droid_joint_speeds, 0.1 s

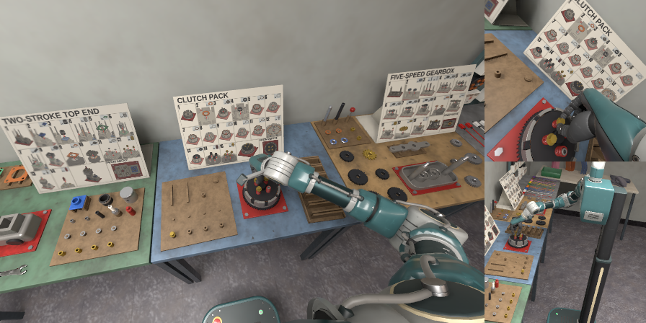R joints 26 47 -50 112 23 -64 46, 504 -143 902, 1 -1 -100, 99 16 0, 2, tips 15 34 125, 16 58 126, 6 43 74, -10 40 66, -21 39 59. Torso joints 814. Base. Head -11 53. Camera 125 -18 1527, 59 -11 -80, -19 -98 0

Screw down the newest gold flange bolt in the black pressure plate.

[0.94, 0.48, -1.00, -0.42, 1.91, 1.14, -2.30, 1.00, 0.003, 0.030, -0.012, 0.001, -0.025, -0.012, 0.000, 0.000, 0.000, 0.000, 0.000, -0.010, 0.000, 0.000, 0.000, 0.004, 0.000, 0.000, 0.00, 0.00, 0.00]
